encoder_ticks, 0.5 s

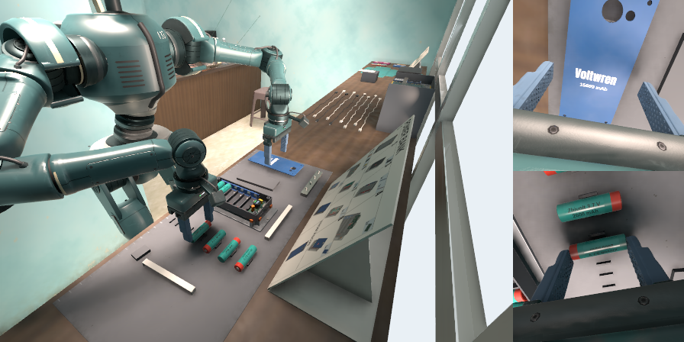R joints 63 44 -77 107 -110 90 60, 425 -177 33, 0 0 -100, 2 -100 0, 64. L joints 76 51 -91 109 -103 81 57, 424 216 43, 0 0 -100, -4 -100 0, 100. Torso joints 431. Base. Camera 754 -465 462, -43 72 -54, 85 52 2
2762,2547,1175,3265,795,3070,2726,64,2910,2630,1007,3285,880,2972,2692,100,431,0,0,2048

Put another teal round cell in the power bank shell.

2846,2523,1168,3293,863,3118,2465,59,2911,2630,1008,3286,881,2973,2692,100,431,0,0,2048
